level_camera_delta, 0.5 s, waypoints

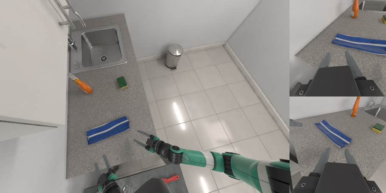R -45 685 4, -77 54 34, 41 0 91, 46. L -253 684 -129, -59 54 60, 72 0 70, 46. Base. Head -37 69. Camera 943, 0 93 36, 100 0 0

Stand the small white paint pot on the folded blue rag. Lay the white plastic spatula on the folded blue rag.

R501500500500500500500 L500500499500500500500 B443368637
